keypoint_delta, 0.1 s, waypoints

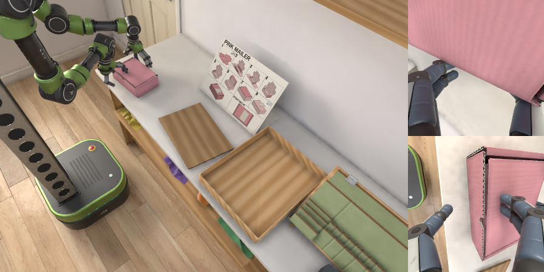R -417 1024 1146, 23 91 35, 59 -42 69, 80, tips 0 -49 146, 12 48 147, -12 49 147. L -296 1047 1274, 38 87 -32, -66 50 56, 60, tips 0 39 145, 12 -38 146, -12 -38 147. Base. Camera 1089, 3 80 60, 100 -4 0

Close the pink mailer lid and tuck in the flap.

R507474510504499502498503496t500500500i500501500m500497500 L500500500497502502503497497t500501500i500500500m500500500 B501500500
